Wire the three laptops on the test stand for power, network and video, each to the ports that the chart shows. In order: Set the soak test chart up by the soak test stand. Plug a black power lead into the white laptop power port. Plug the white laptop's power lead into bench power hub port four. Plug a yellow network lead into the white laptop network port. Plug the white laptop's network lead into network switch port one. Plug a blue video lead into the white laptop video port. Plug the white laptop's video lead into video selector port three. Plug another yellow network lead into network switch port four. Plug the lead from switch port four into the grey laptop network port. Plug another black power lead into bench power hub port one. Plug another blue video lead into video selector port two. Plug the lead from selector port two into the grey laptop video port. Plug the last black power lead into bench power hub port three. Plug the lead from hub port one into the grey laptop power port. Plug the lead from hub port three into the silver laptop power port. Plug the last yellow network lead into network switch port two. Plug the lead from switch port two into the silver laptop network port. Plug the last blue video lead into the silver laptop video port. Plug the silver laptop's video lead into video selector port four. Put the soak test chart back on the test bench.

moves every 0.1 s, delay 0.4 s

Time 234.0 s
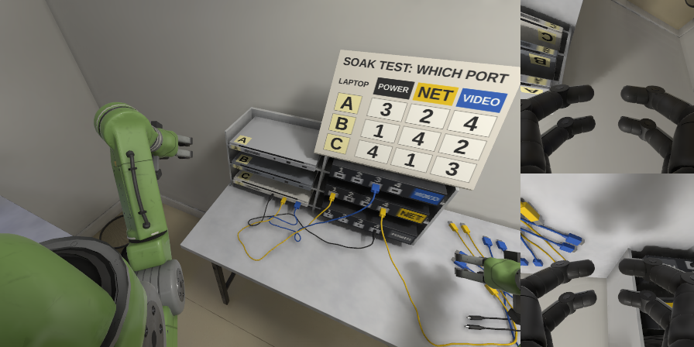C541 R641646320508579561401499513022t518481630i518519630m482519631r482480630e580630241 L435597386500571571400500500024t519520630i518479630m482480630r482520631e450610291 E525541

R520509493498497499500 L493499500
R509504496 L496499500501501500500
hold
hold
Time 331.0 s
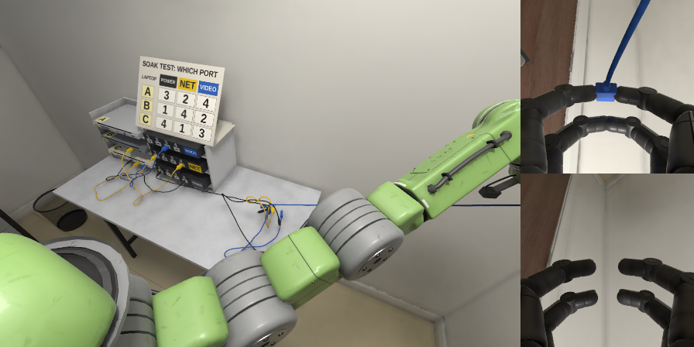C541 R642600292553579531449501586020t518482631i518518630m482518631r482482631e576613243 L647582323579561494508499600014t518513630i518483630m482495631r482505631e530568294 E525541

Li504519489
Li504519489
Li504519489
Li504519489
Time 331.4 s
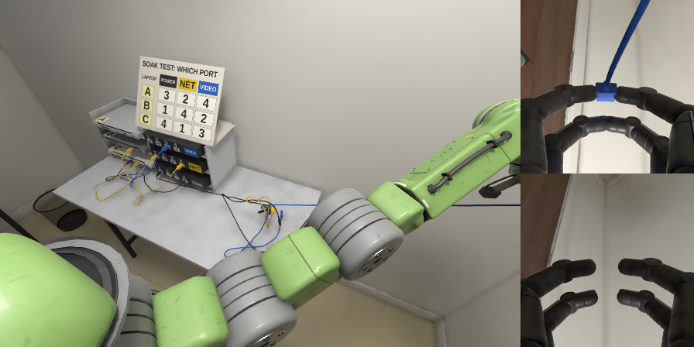C541 R642600292553579531449501586020t518482631i518518630m482518631r482482631e576613243 L647582323579561494508499600014t518513630i518483630m482495631r482505631e530568294 E525541

Li504519489
Li504519489 B500498500
Li504519489 B500491500
Li504519489 B500484500
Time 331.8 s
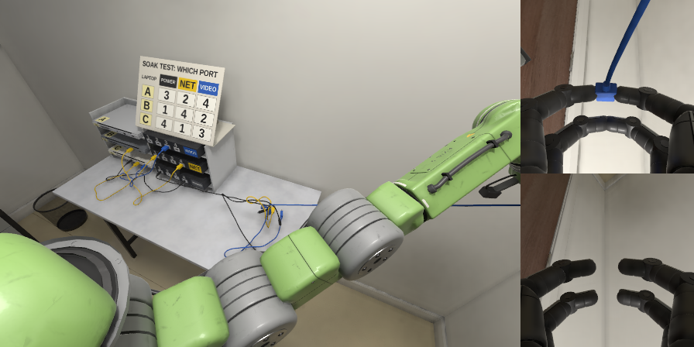C541 R642600292553579531449501586020t518482631i518518630m482518631r482482631e576613243 L647582323579561494508499600014t518513630i518483630m482495631r482505631e530568294 E525541

Li504519489 B500482500
L504500496500500500500i504519489 B500488499
Li504519489
Li504519489
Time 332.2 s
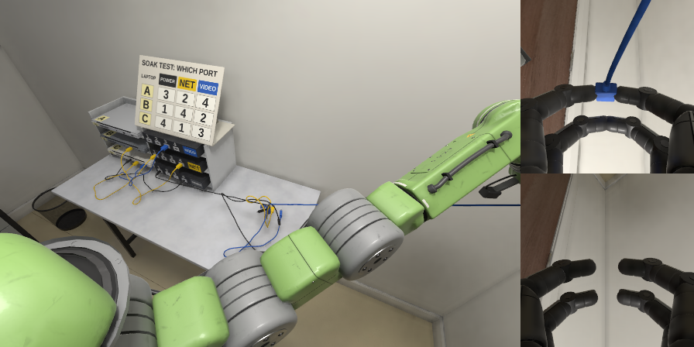C541 R642599292554578531449501586020t518482631i518518630m482518631r482482631e577613243 L648582322579561494508500600014t518513630i518483630m482495631r482505631e532568293 E525541

Li504519489
Li504519489
Li504519489
Li504519489
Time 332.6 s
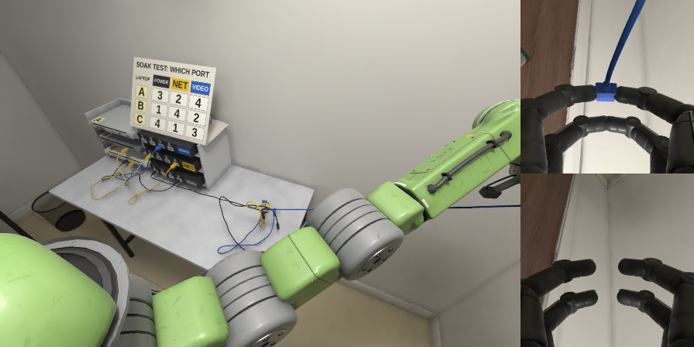C541 R641601293553579532449500586020t518482631i518518630m482518631r482482631e573613244 L647582323579561494508499600014t518513630i518483630m482495631r482505631e528568295 E525541

Li504519489
Li504519489
Li504519489
L495498500i504519489
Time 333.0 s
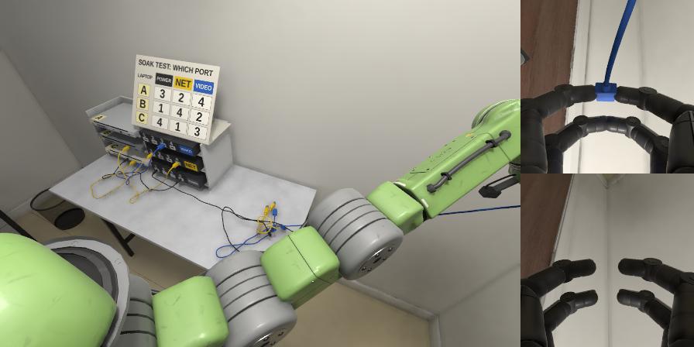C541 R642599292554578531449501586020t518482631i518518630m482518631r482482631e577613243 L648582322579561494508500600014t518513630i518483630m482495631r482505631e531568294 E525541

Li504519489
Li504519489
Li504519489
Li504519489
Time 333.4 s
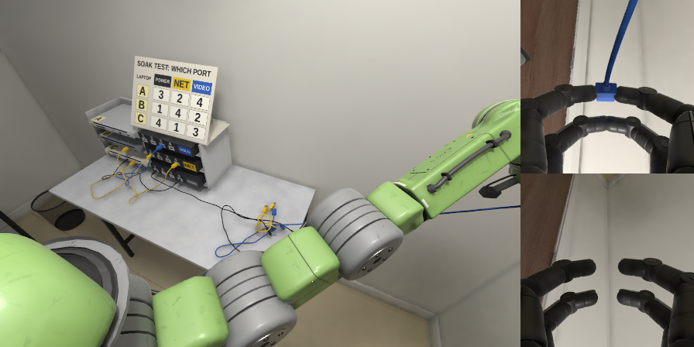C541 R642600292553579531449501586020t518482631i518518630m482518631r482482631e576613243 L647582323579561494508500600014t518513630i518483630m482495631r482505631e530568294 E525541

Li504519489
R498499499 Li504519489
Li504519489
Li504519489
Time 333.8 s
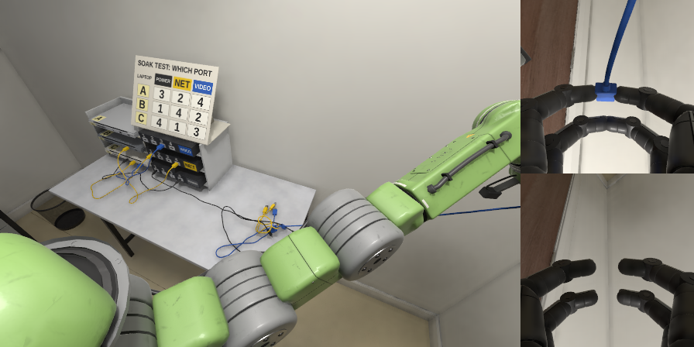C541 R642600292553579531449501586020t518482631i518518630m482518631r482482631e576613243 L647582322579561494508500600014t518513630i518483630m482495631r482505631e530568294 E525541

Li504519489
Li504519489
Li504519489
Li504519489
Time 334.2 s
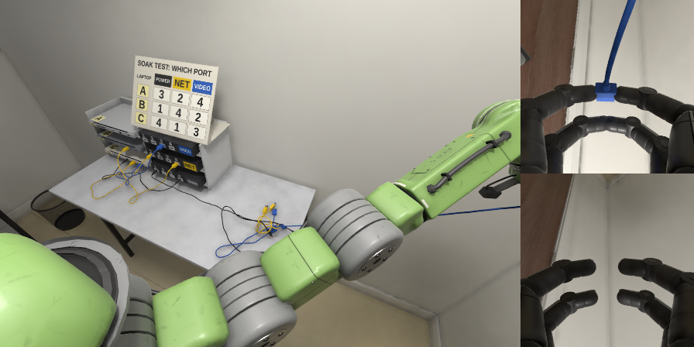C541 R642600292553579531449501586020t518482631i518518630m482518631r482482631e576613243 L647582322579561494508500600014t518513630i518483630m482495631r482505631e530568294 E525541

Li504519489
Li504519489
Li504519489
Li504519489
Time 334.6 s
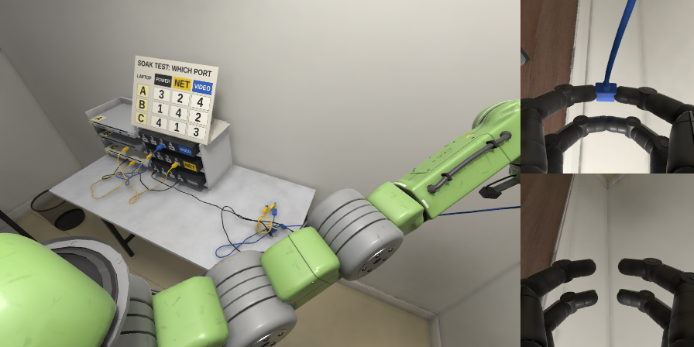C541 R642600292553579531449501586020t518482631i518518630m482518631r482482631e576613243 L647582322579561494508500600014t518513630i518483630m482495631r482505631e530568294 E525541

Li504519489
Li504519489
Li504519489
Li504519489
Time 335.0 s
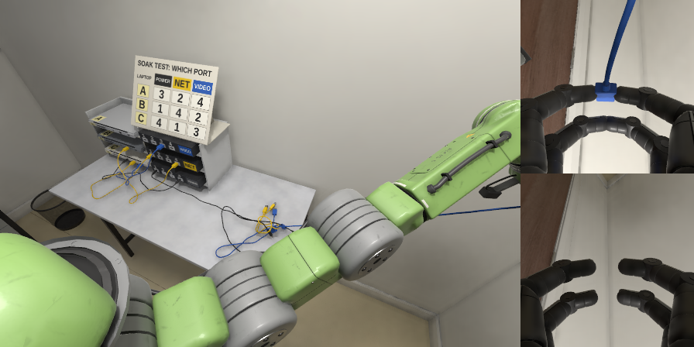C541 R642600292553579531449501586020t518482631i518518630m482518631r482482631e576613243 L647582322579561494508500600014t518513630i518483630m482495631r482505631e530568294 E525541

Li504519489
L496497500i504519489
L492494501500499500500i504519489
L487488503i504519489
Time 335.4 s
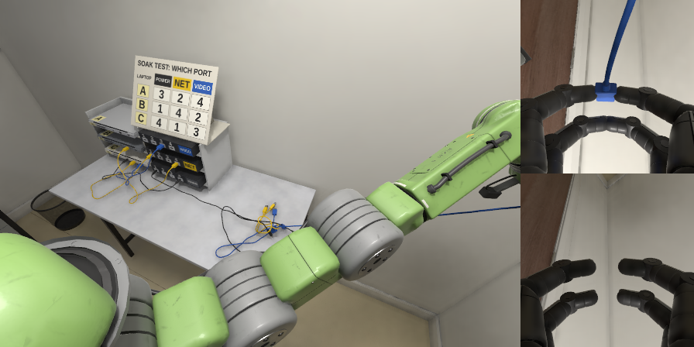C541 R642600292553579531449501586020t518482631i518518630m482518631r482482631e576613243 L647582322579561494508500600014t518513630i518483630m482495631r482505631e530568294 E525541

L479479506500498500500i504519489
L472472509500497500500i504519489
L468468511500496500500i504519489
L467467511500496500500i504519489
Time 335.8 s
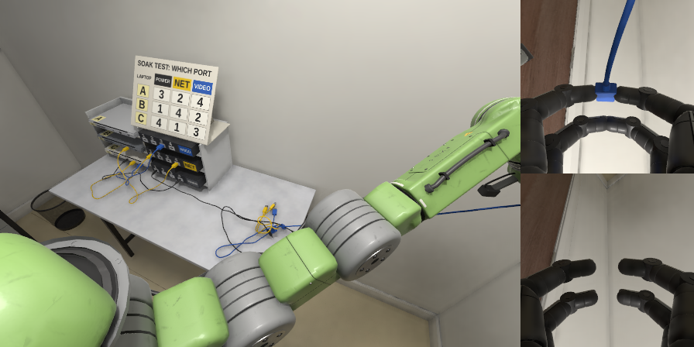C541 R642600292553579531449501586020t518482631i518518630m482518631r482482631e576613243 L646581323579561494507500600014t518513630i518483630m482495631r482505631e530568294 E525541

L467467510500496501500i504519489
L468467509500496501500i504519489
L467467510500496501500i504519489
L466467511500496500500i504519489
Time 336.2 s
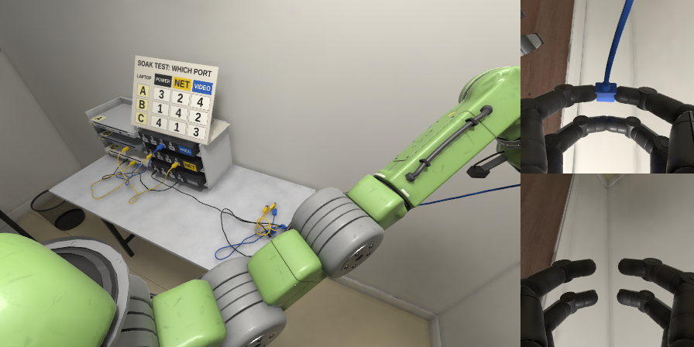C541 R642600292553579531449501586020t518482631i518518630m482518631r482482631e576613243 L635569327580560498502499600014t518513630i518483630m482495631r482505631e525569295 E525541

L465468513500496500500i504519489
L465469514500496501500i504519489
L463470514500495501500i504519489
L463473514500495501500i504519489
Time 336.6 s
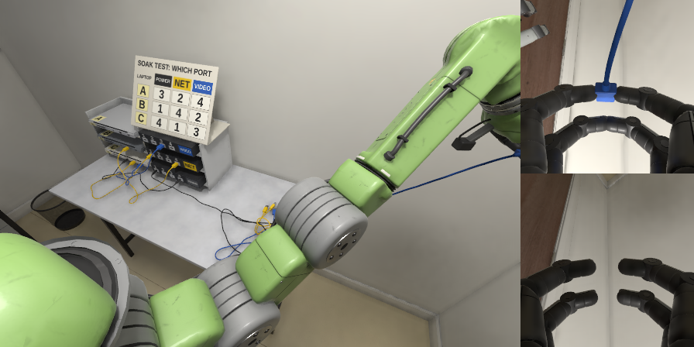C541 R642600292553579531449501586020t518482631i518518630m482518631r482482631e576613243 L621555332579561503496499600014t518513630i518483630m482495631r482505631e519565297 E525541

L463475514500495500500i504519489
L463475514500495500500i504519489
L463474514499495500500i504519489e487489510
L462473515499495501500i504519489
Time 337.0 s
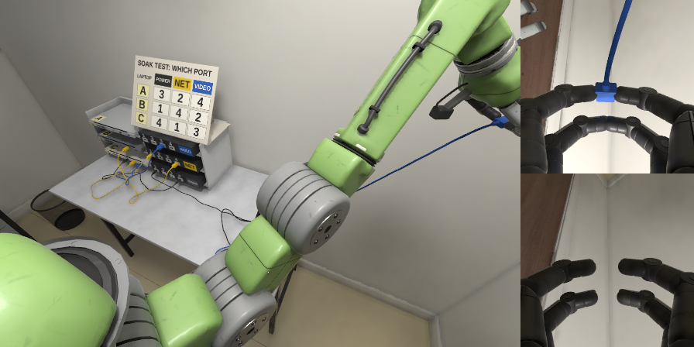C541 R642600292553579531449501586020t518482631i518518630m482518631r482482631e576613243 L607543338579561509489499599014t518513630i518483630m482495631r482505631e512559299 E525541

L462474516500495501500i504519489
L461475515500495500500i504519489e485486510
L460479515500495500500t500487491i504519489e485491511
L459482516500495501500i504519489
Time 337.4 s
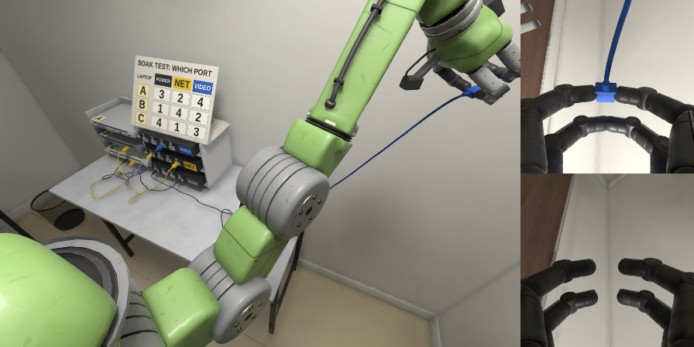C541 R642600292553579531449501586020t518482631i518518630m482518631r482482631e576613243 L592532345578560514482500598014t518513630i518483630m482495631r482505631e506555301 E525541

L458483516500495501500i504519489
L458485516500494500500i504519489e481492509
L459485516500494500500t501487492i503519489e482493511
L459484517500495500500i503519489
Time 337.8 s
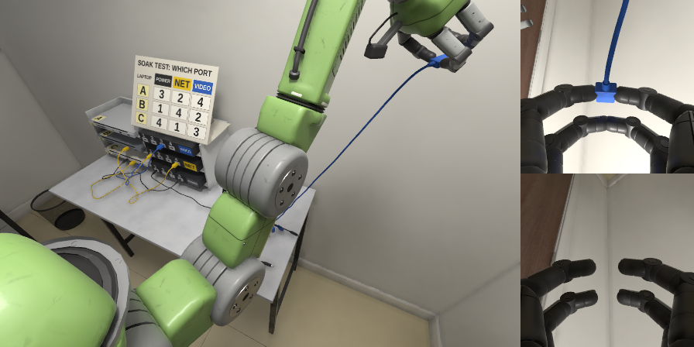C541 R642600292553579531449501586020t518482631i518518630m482518631r482482631e576613243 L576523352577561520475500597014t518513630i518483630m482495631r482505631e499549305 E525541

L459483517500495500500i503519489
L459483517500495500500t500487491i503519489e481487511
L459485518500495501500i503519489
L458486519500494501500i503519489
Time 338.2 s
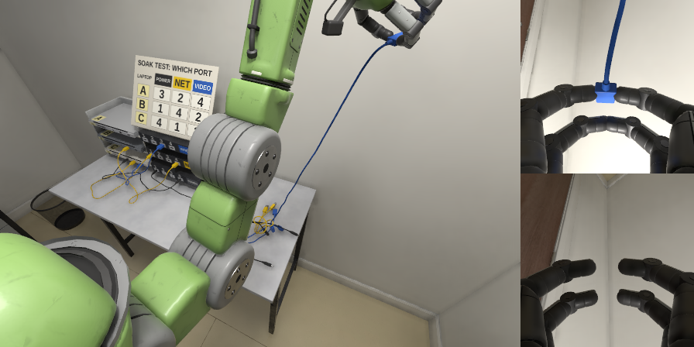C541 R642600292553579531449501586020t518482631i518518630m482518631r482482631e577613243 L561517359575561526468500595014t518513630i518483630m482495631r482505631e491545309 E525541

L458487519500494500500i503519489
L458486518500494500500i504519489
L458487518500493500500i504519489
L459487518501493500500i504519489
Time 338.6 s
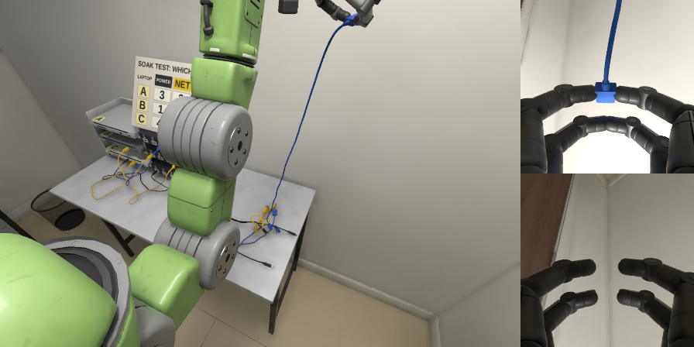C541 R642601292553578531449501586020t518482631i518518630m482518631r482482631e576614243 L541510368573561532460500592014t518513630i518483630m482495631r482505631e482541312 E525541

L460488517501494500500i504519489
L464489515500494500500i504519489
L474492510500495500500i504519489
L485494505i504519489
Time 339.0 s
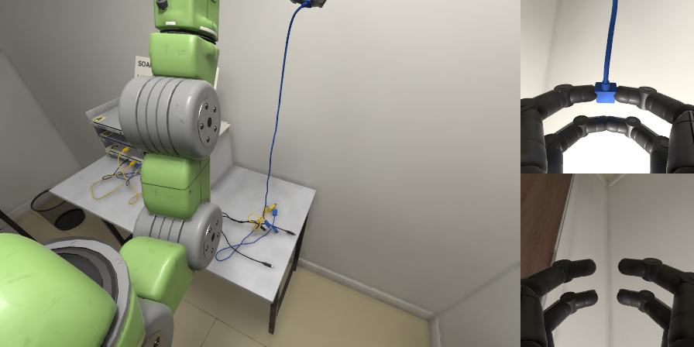C541 R642601292553578531449501586020t518482631i518518630m482518631r482482631e577614243 L523505377569561538452500588014t518513630i518483630m482495631r482505631e472534314 E525541

L493497501i504519489
L499499499500499500500i504519489
Li504519489
L500499498i504519489
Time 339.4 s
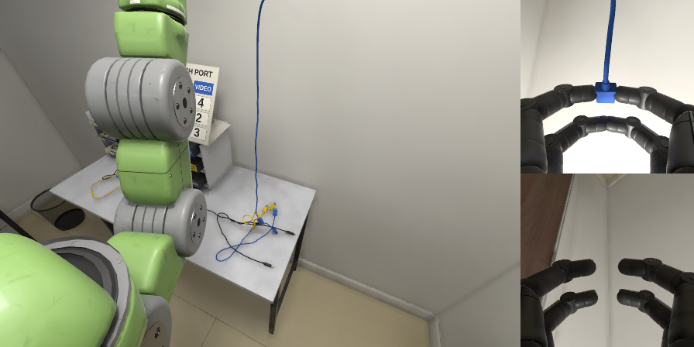C541 R642600292554578531449501586020t518482631i518518630m482518631r482482631e577614243 L510501384567561543446500584014t518513630i518483630m482495631r482505631e465529315 E525541

Li504519489
Li504519489
Li504519489
Li504519489
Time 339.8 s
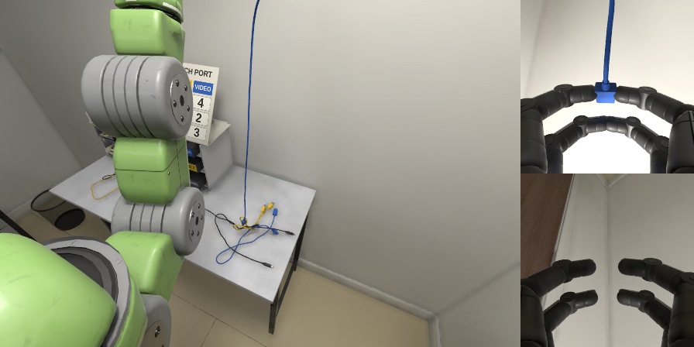C541 R642601292553579531449501586020t518482631i518518630m482518631r482482631e577614243 L509501384566561544445500584014t518513630i518483630m482495631r482505631e463529315 E525541

L500500498i504519489
Li504519489
Li504519489
Li504519489
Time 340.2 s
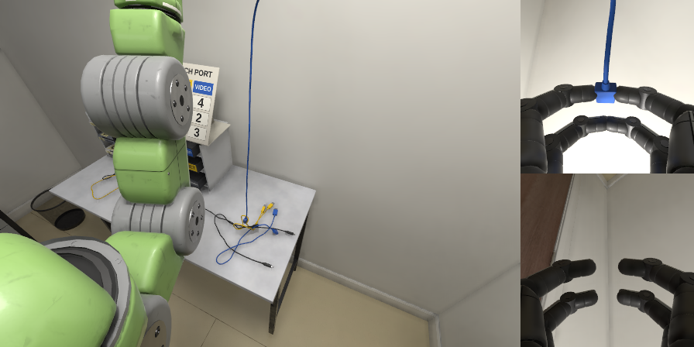C541 R642601292554578531449501586020t518482631i518518630m482518631r482482631e577614243 L509501384566561544445500583014t518513630i518483630m482495631r482505631e464529315 E525541

Li504519489
Li504519489
Li504519489
Li504519489
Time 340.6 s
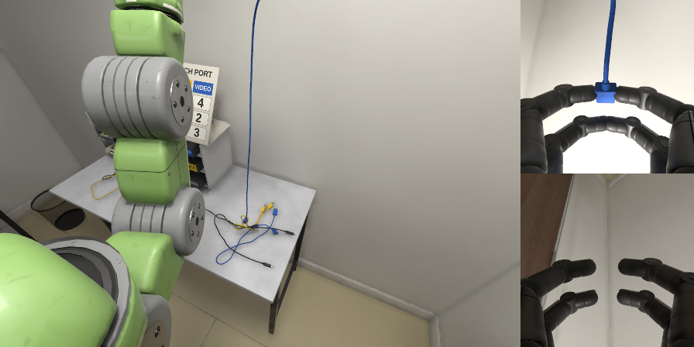C541 R642601292553578531449501586020t518482631i518518630m482518631r482482631e577614243 L509501384566561544445500583014t518513630i518483630m482495631r482505631e463529315 E525541

Li504519489
Li504519489
Li504519489
Li504519489
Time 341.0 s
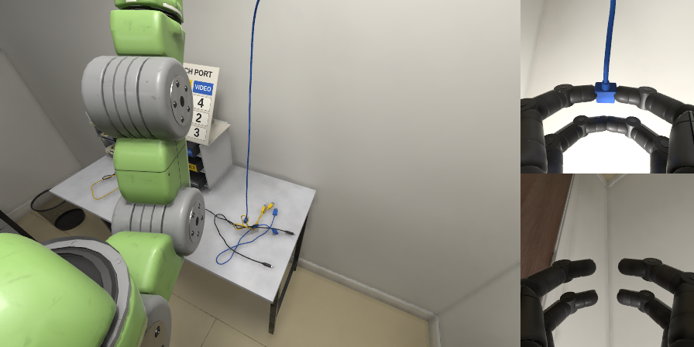C541 R642601292553578531449501586020t518482631i518518630m482518631r482482631e577614243 L509501384566561544445500583014t518513630i518483630m482495631r482505631e464529315 E525541

Li504519489
Li504519489 B498501500
Li504519489 B488503500
Li504519489 B473506500
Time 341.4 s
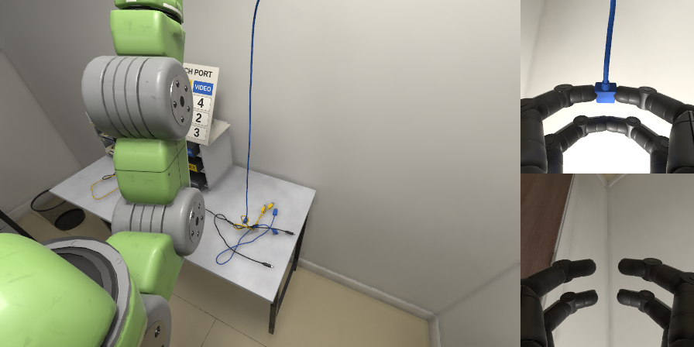C541 R642601292553578531449501586020t518482631i518518630m482518631r482482631e577614243 L509501384566561544445500583014t518513630i518483630m482495631r482505631e463529315 E525541

L495497493i504519489 B460509499
Li504519489 B457511499
Lt500488492i504519490m500521485r500480485 B463509500
Lt500492495i504513494m500516490r500485490 B477505500
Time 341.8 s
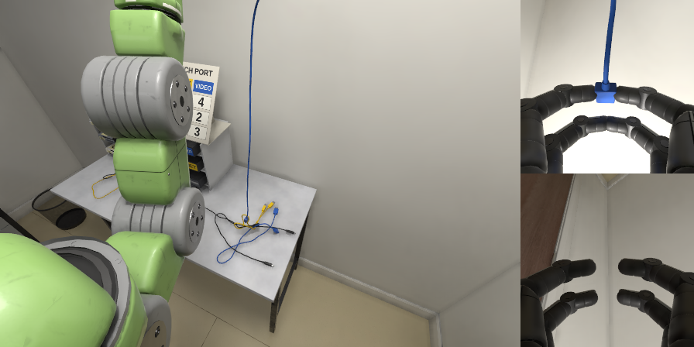C542 R642601291553579531449501586020t518482631i518518630m482518631r482482631e576614242 L509502384566561543445500583014t518513630i518483630m482495631r482505631e463529314 E525541

Lt500494496i505510496m500512492r500488493
Lt500492495i504512494m500514490r500486491
Lt500491494i504514493m500516489r500484489
Lt500490493i504516492m500518487r500483488
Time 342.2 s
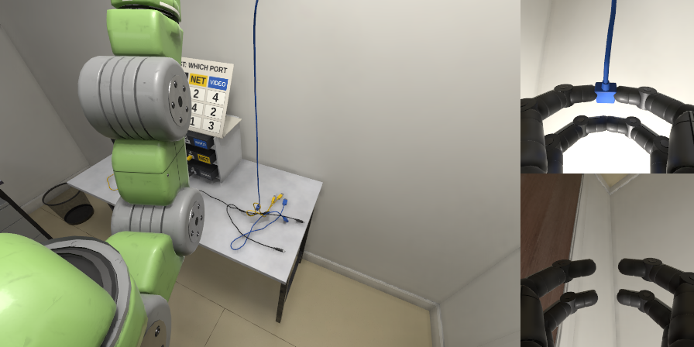C541 R643599292554578532449500586020t518482631i518518630m482518631r482482631e580614247 L509499383567560545445499583014t518513630i518483630m482495631r482505631e467529319 E525541

Lt500488492i504518490m500520485r500481486
Lt500489493i504516491m500519486r500482487
L492495490501500500500t500493496i505510495m500513492r500488492
Lt500495497i505509496m500512493r500489494
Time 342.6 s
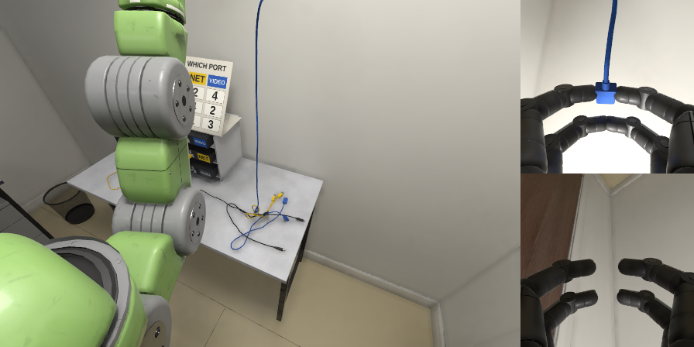C541 R642601293553579531449501586020t518482631i518518630m482518631r482482631e576614242 L510502385566561543445500584014t518513630i518483631m482495631r482505631e463529315 E525541

Li505509496
Lt500493496i505511495m500514491r500487492
R501501500 L502500500t500492495i504512494m500515490r500486491
L498497495t500491495i504514493m500517489r500484490
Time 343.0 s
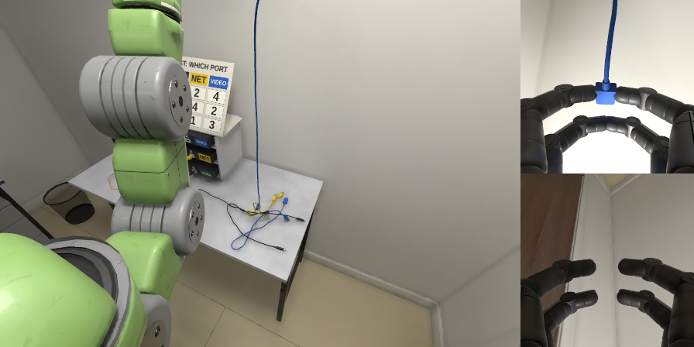C541 R642600292554578532449500586020t518482631i518518630m482518631r482482631e578614244 L509500384566560544445499583014t518513630i518483631m482495631r482505631e465529316 E525541

Lt500490494i504516492m500518487r500482488
R498497496 Lt501489493i504518490m500520485r500481486
Lt501487492i504520489m500522484r500479484
Li504519489
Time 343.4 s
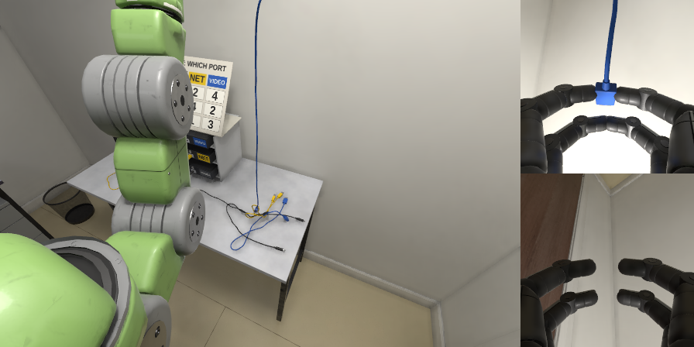C541 R642601292553579531449501586020t518482631i518518630m482518631r482482631e576614242 L509501384566561544445500584014t518513630i518483631m482495632r482505631e463528314 E525541

R501496501e501495501 L501495501i504519489e501495502
R500487500e500487501 L500486500i504519489e500487501
R499478498e500479501 L499478497i504520489e500480500
R498475497e501477501 L498475496i504520489e501477500
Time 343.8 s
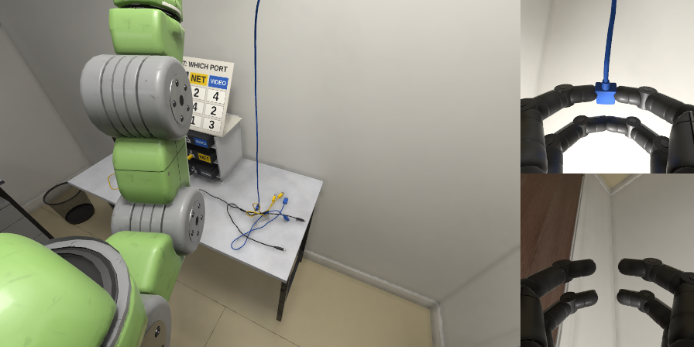C541 R642600292554578531449501586020t518482631i518518630m482518631r482482631e577614243 L509500384566561544445499583014t518513630i518483630m482495631r482505631e464528315 E525541

R499476497e501478501 L498476496i504520489e501478501
R500482498e500482501 L499482498i504520489e501483502
R500491499 L500491499i504520489
Li504520489
